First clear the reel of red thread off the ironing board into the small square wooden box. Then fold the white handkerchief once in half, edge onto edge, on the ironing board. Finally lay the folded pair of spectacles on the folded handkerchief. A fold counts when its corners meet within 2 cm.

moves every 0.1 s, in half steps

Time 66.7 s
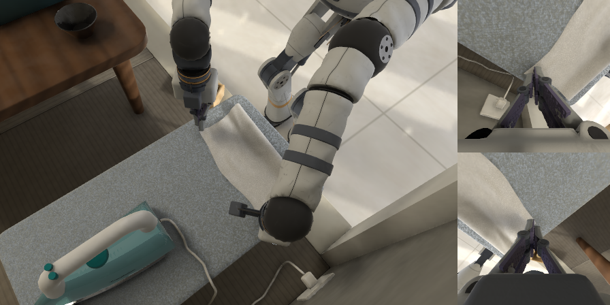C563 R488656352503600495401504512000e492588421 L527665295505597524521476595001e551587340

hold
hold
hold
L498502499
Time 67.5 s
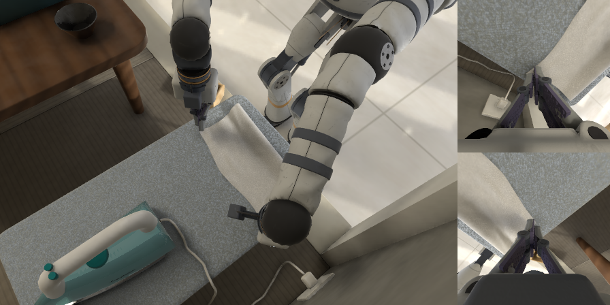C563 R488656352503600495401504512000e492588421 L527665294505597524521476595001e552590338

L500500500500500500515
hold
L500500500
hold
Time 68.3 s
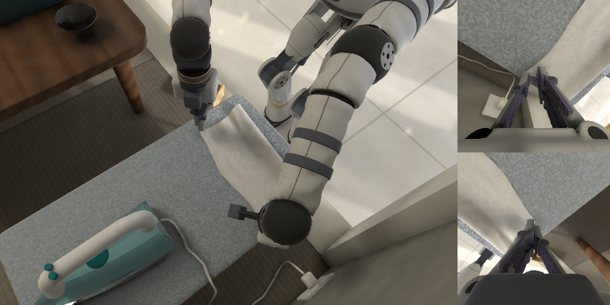C563 R488656352503600495401504512000e492588421 L527665294505597524521476595016e552590338

L498472496499500502500
L498452499493500502500
L501442506488500503500
L504448508486500502500
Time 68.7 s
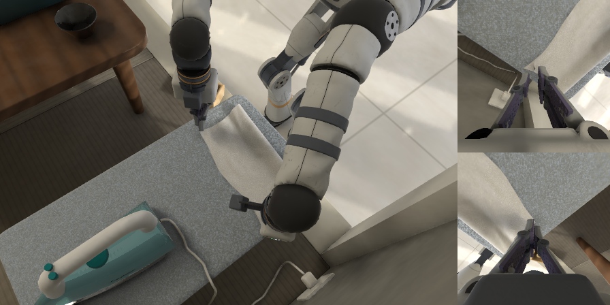C563 R488656352503600495401504512000e492588421 L526656294503598518521482596016e550580342

L503462505489502501500
R500500500 L502480504493502499500
L502492501
L500498500
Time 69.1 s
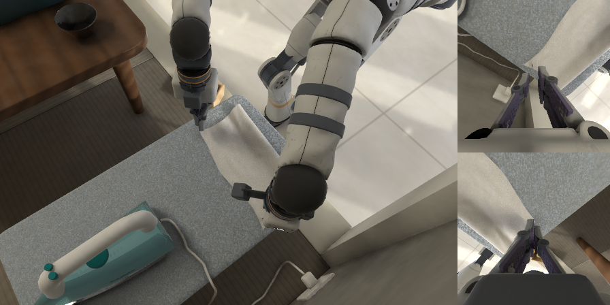C563 R488656352503600495401504512000e492588421 L527652295503599513522486597016e547572347

hold
hold
L500512513499498502494e489496517
L500524528496498502484e477490535
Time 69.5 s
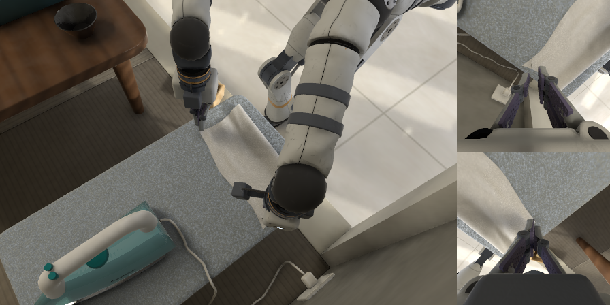C563 R488656352503600495401504512000e492588421 L527653297502599513521487597016e547572348

L499532540492500501500
L499536543490500503500
L499536530493500502500
L500536516
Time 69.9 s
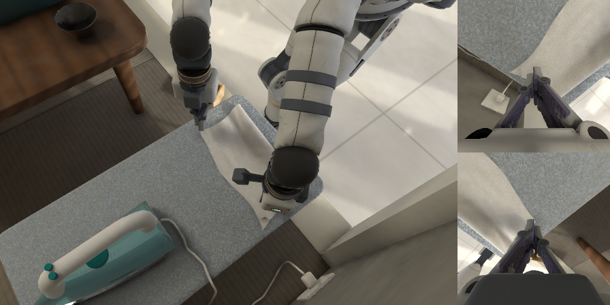C563 R488656352503600495401504512000e492588421 L527661304501600507522493597000e542570356

L499532502
L498524493
L497512485
L496504482
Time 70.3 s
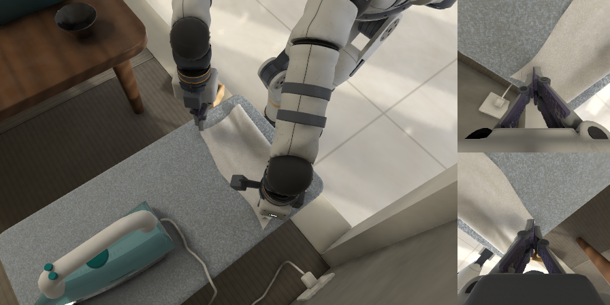C563 R488656352503600495401504512000e492588421 L526665302502600508522492597000e542573354

L496500479
L495502481
L496504482
L497502485
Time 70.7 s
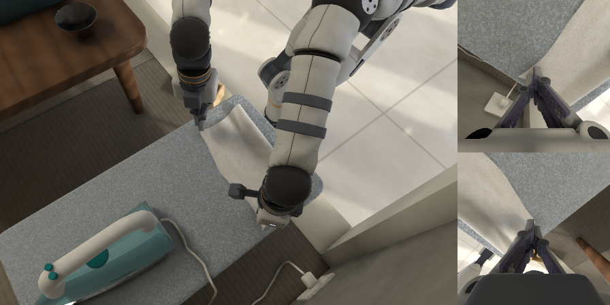C563 R488656352503600495401504512000e492588421 L525665298501600508522492597000e543576351

L496504486
L496504489
L499506492
L499506494
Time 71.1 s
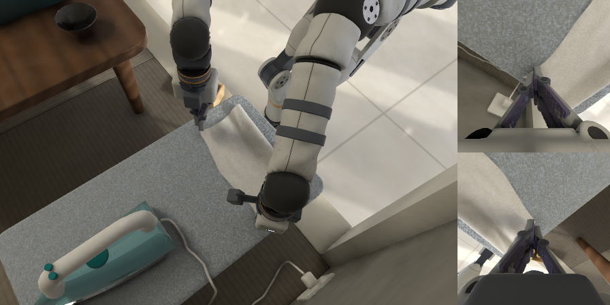C563 R488656352503600495401504512000e492588421 L525666296501600508522492597000e544579349

hold
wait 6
L500500500
L500488500
L500472500
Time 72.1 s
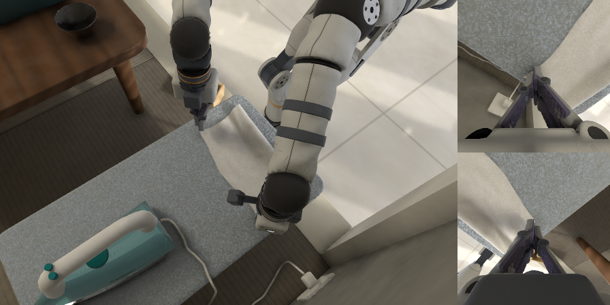C563 R488656352503600495401504512000e492588421 L525666296501600507522492597000e544578349

L500452500
L500438500
L500442503
L500456503
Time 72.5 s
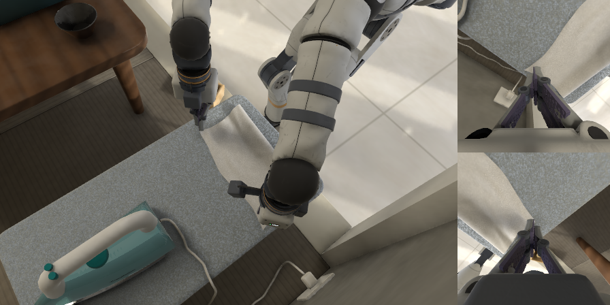C563 R488656352503600495401504512000e492588421 L525655296501600507522493597000e545571351

L500478503
L500492500
hold
hold
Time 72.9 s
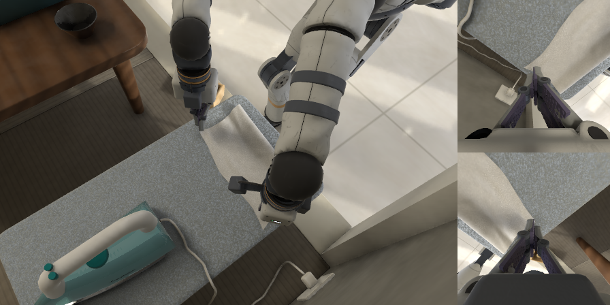C563 R488656352503600495401504512000e492588421 L525652296501600507522493597000e545570351

L502518501498500499518
L503536500498500499528
L503546500
L503542500
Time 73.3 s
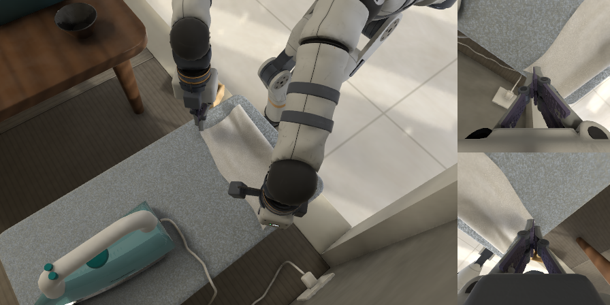C563 R488656352503600495401504512000e492588421 L525659296502600507522493597000e544573351

L501536498
L500530497
L499522492
L499514489
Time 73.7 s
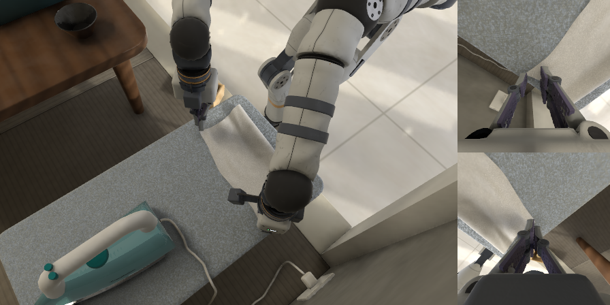C563 R488656352503600495401504512000e492588421 L525664295502600507522493597028e544577349

L498508486
L497506488
L497508490
L498510496500500500496
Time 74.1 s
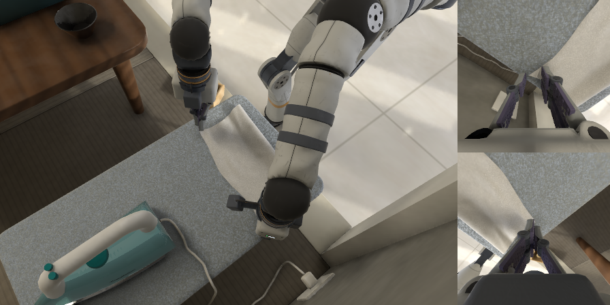C563 R488656352503600495401504512000e492588421 L525666293502600507522493597028e546580347

hold
L500506503500500500492
L501506506
L502506507502500501488
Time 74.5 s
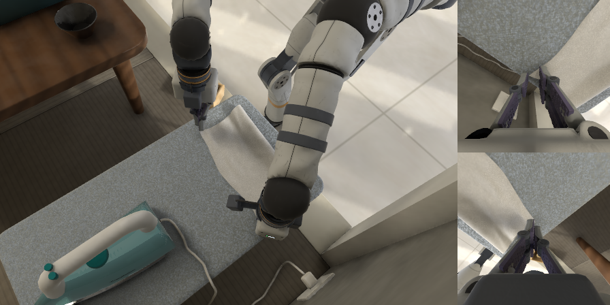C563 R488656352503600495401504512000e492588421 L525666293502600506522493597017e545580347

L501506508
L501504508500500500495
L501506508
L501504506
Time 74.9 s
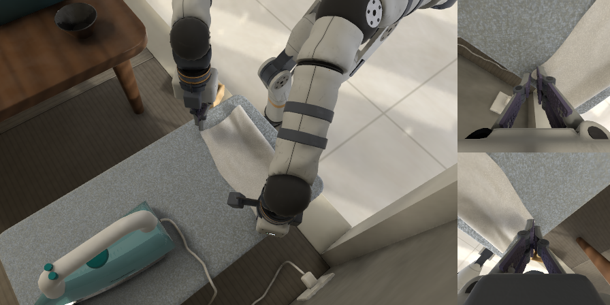C563 R488656352503600495401504512000e492588421 L525666294501600506522494597011e545579348

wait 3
L502504504501500498494
L502504504501500498494
L502504504500500500495
L502506504
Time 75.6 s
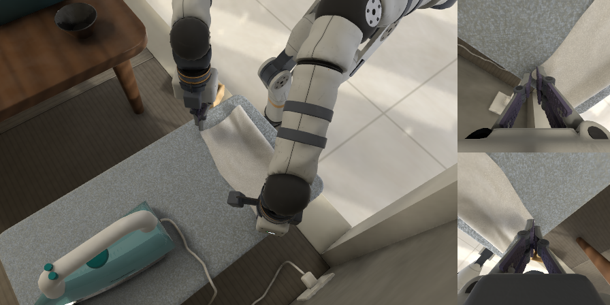C563 R488656352503600495401504512000e492588421 L525666295502600507521493597004e545579348

L502504504
hold
L500504503
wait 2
L502504501501500498516
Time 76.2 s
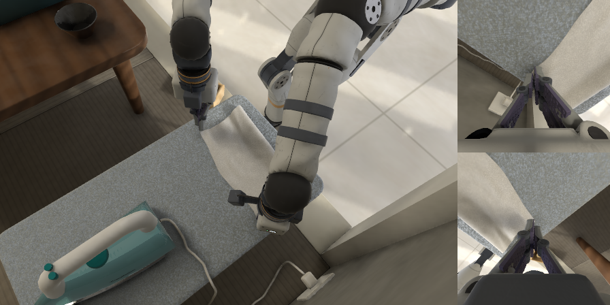C563 R488656352503600495401504512000e492588421 L525666295501600506522494597002e544578349

L500500500
L500498497
L499496494
L498496493
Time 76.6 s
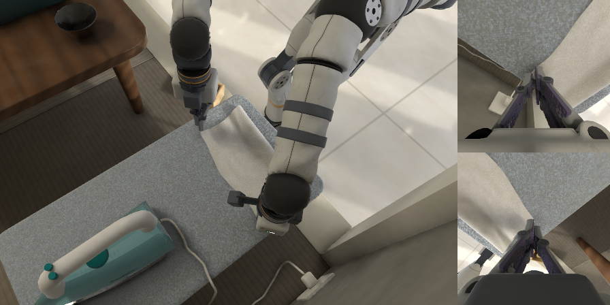C563 R488656352503600495401504512000e492588421 L525666295502600507522493597013e545579348

L499496494
L499494494
L498482499
L500468503499500502504
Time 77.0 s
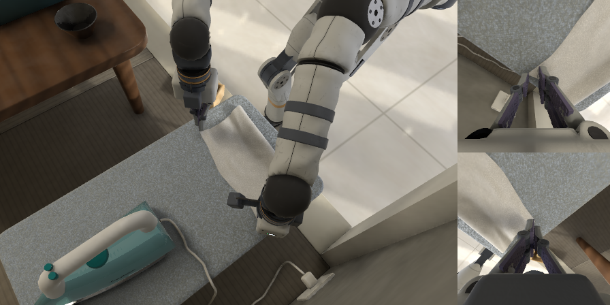C563 R488656352503600495401504512000e492588421 L525665294502600507522493597018e545578348

L502452504e494470513
L502442501
L500448500
L500462500
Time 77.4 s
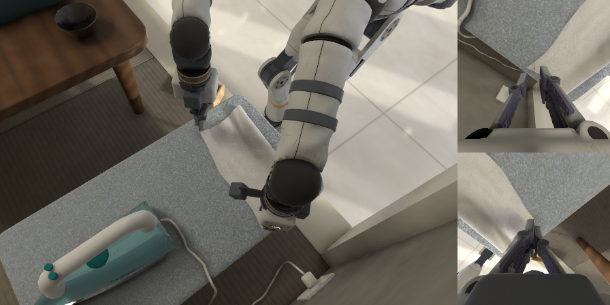C563 R488656352503600495401504512000e492588421 L525654294501600506522494597022e545572350

L500480500
L500492500503500500503
L500498500503500500503
L500500500500500500503
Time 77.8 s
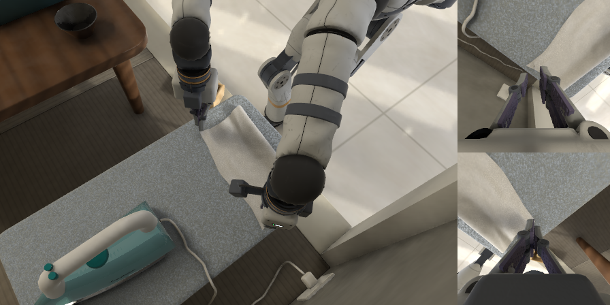C563 R488656352503600495401504512000e492588421 L525651294501600507522493597022e545570350

L500502500500500500503
hold
hold
hold
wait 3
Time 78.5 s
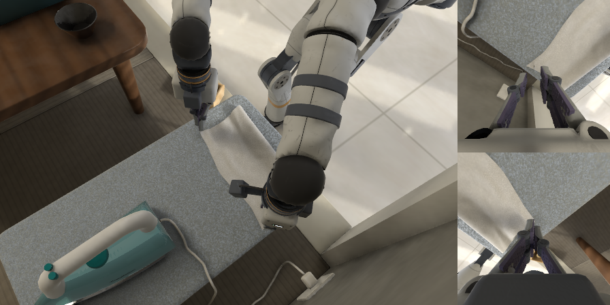C563 R488656352503600495401504512000e492588421 L525651294501600507522493597025e545571350

L500512510497500500489
L500524523493500502481
L502534532490500503500
L505536532492502501495
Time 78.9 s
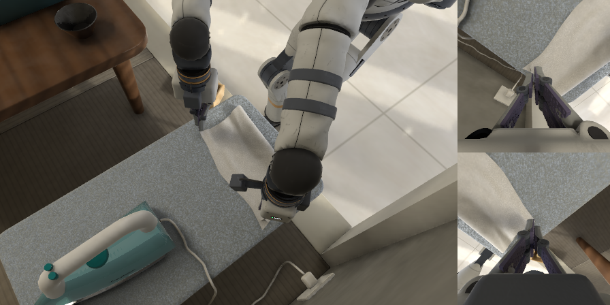C563 R488656352503600495401504512000e492588421 L525654297500600504522496598003e543569355

L504536524493502499500
L502534514
L501532506
L500528500
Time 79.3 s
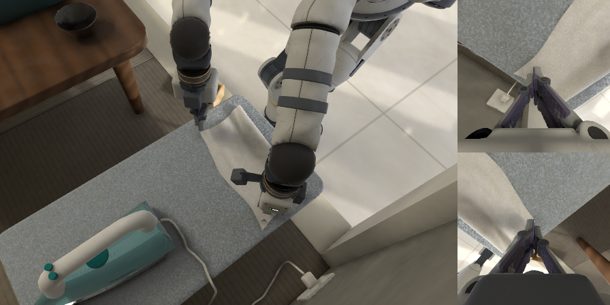C563 R488656352503600495401504512000e492588421 L526663302500600500522500597000e541570357

L499520492
L497510485
L496504479
L496502479
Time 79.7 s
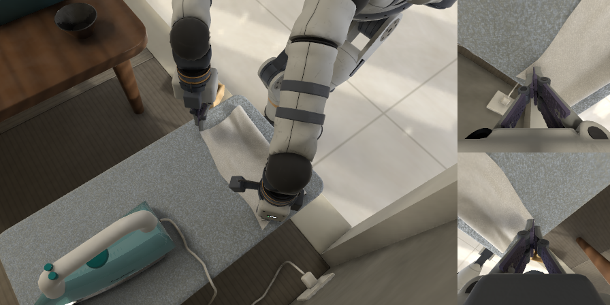C563 R488656352503600495401504512000e492588421 L525665299501600500522499597000e541574355

L496500482
L497502485
L496504489
L497506490
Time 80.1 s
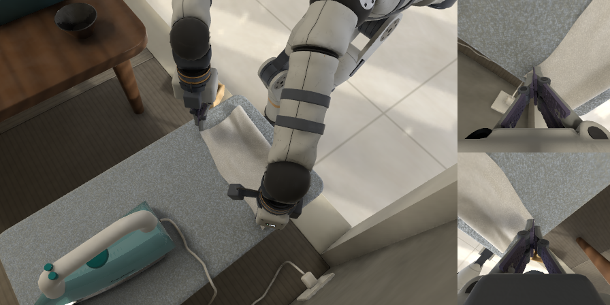C563 R488656352503600495401504512000e492588421 L525666296501600500522500597000e542576352

L498508493
L498510496
L498508499
hold
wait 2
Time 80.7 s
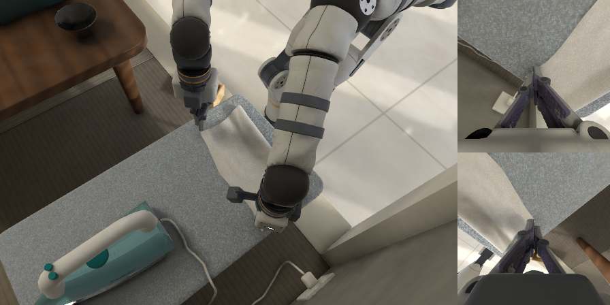C563 R488656352503600495401504512000e492588421 L524666295500600500522500597000e543577351

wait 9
L500506500
L500498500
L500488500
L500474503
L501462506
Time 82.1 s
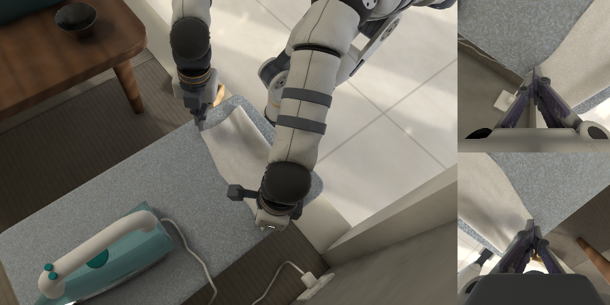C563 R488656352503600495401504512000e492588421 L524663295500600500522500597000e543575352

L503452510
L504446511
L503452510
L502466507e496484518
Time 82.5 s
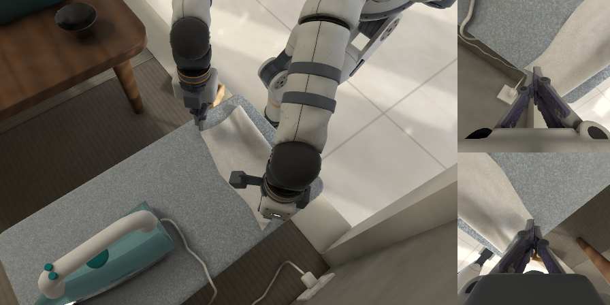C563 R488656352503600495401504512000e492588421 L525653297500600500522500597000e543568355

L502484504e497494510
L499494502
hold
hold
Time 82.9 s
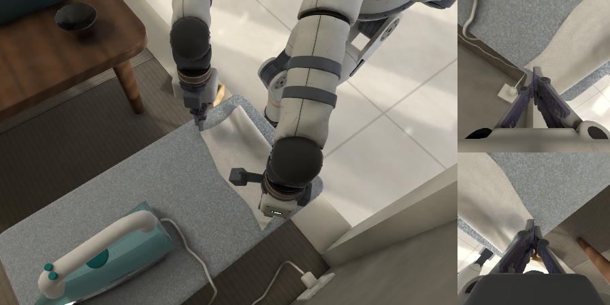C563 R488656352503600495401504512000e492588421 L525652297500600500522500597000e542567357

hold
L502518494500500500510
L503534490500500500517
L504542488
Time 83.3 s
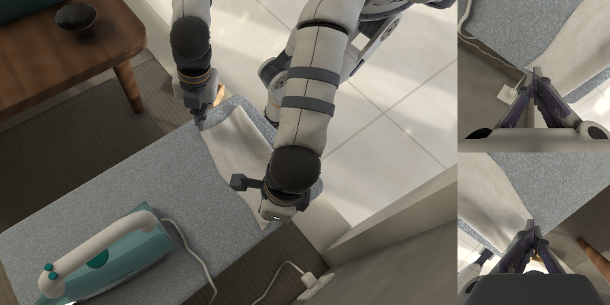C563 R488656352503600495401504512000e492588421 L525656296501600500522500597000e543569355

L504540488499500502518
L502536491
L500530497
L500526500
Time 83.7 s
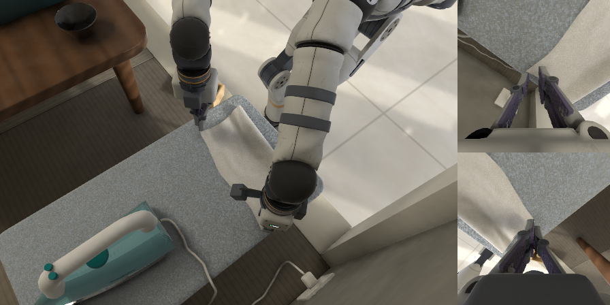C563 R488656352503600495401504512000e492588421 L526663295500600500522500597018e543574352

L502522501
L500514500
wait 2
L500500500500500500482
hold
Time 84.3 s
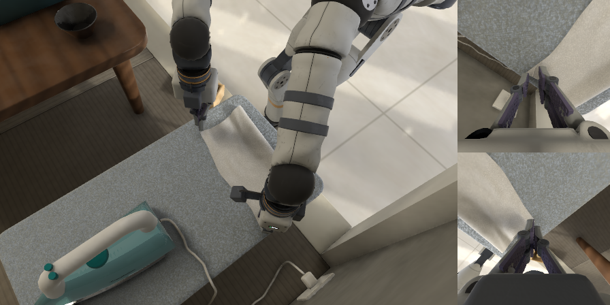C563 R488656352503600495401504512000e492588421 L526665295500600500522500597018e543575352

hold
hold
hold
hold
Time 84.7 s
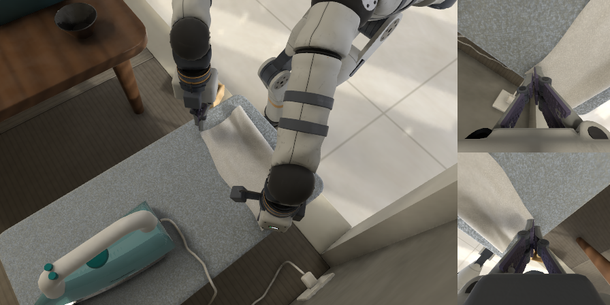C563 R488656352503600495401504512000e492588421 L526665295500600500522500597001e543576352

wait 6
L502494504503500500500
L503488510504498498500
L503482515507498498500
L504478518510500497500
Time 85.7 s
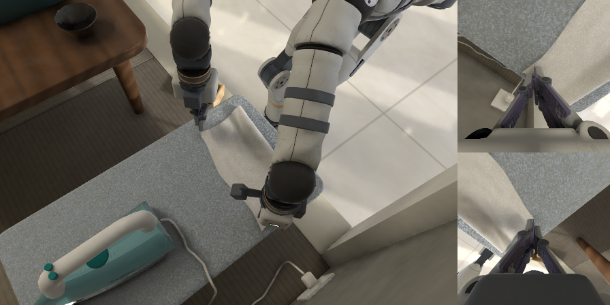C563 R488656352503600495401504512000e492588421 L526663296501600502522497598001e543574352

L507478523512500497500
L508482529512500497500
L507486533515500497500
L507490533515500497500
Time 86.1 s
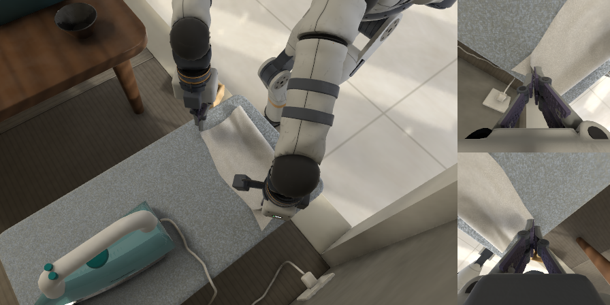C563 R488656352503600495401504512000e492588421 L527659302502599511522489597001e543571353

L508496532515500497500
L506500531515500497500
L506502525514500496500
L505502519511500496500
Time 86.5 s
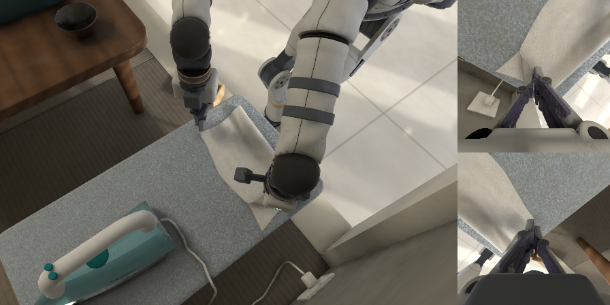C563 R488656352503600495401504512000e492588421 L529659308505598521521479595001e543570353

hold
L502500504503500500500
hold
hold
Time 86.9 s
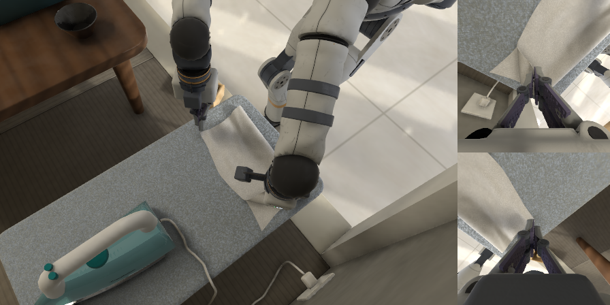C563 R488656352503600495401504512000e492588421 L529659309506597523521476595001e543571353

hold
L500508503506500499500
L501516506508500499500
L499518504508500499500
L500514503
